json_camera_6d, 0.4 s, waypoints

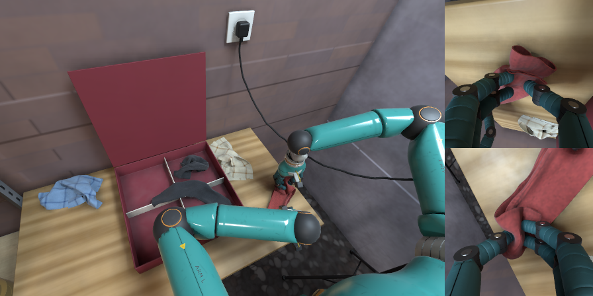R 236 134 804, 5 64 77, -99 14 -5, 5, tips 0 -12 145, 12 10 146, -12 10 146. L 180 229 730, -4 19 98, -96 26 -9, 12, tips 0 15 145, 12 -14 146, -12 -14 146. Base. Camera 1447, 8 -65 -75
{"right": {"position": [0.236, 0.134, 0.804], "rotation": [0.140, 0.756, -0.640, -0.989, 0.140, -0.052], "gripper": 0.005, "thumb": [0.000, -0.012, 0.145], "index": [0.012, 0.010, 0.146], "middle": [-0.012, 0.010, 0.146]}, "left": {"position": [0.180, 0.229, 0.730], "rotation": [0.272, 0.946, -0.177, -0.962, 0.261, -0.087], "gripper": 0.012, "thumb": [0.000, 0.015, 0.145], "index": [0.012, -0.014, 0.146], "middle": [-0.012, -0.014, 0.146]}, "base": [0.000, 0.000, 0.000]}

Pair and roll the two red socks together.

{"right": {"position": [0.235, 0.132, 0.793], "rotation": [0.282, 0.742, -0.607, -0.958, 0.249, -0.142], "gripper": 0.000, "thumb": [0.000, -0.004, 0.142], "index": [0.012, 0.004, 0.144], "middle": [-0.012, 0.004, 0.144]}, "left": {"position": [0.180, 0.230, 0.731], "rotation": [0.273, 0.945, -0.178, -0.961, 0.261, -0.086], "gripper": 0.013, "thumb": [0.000, 0.017, 0.146], "index": [0.012, -0.015, 0.147], "middle": [-0.012, -0.015, 0.146]}, "base": [-0.001, 0.000, 0.000]}
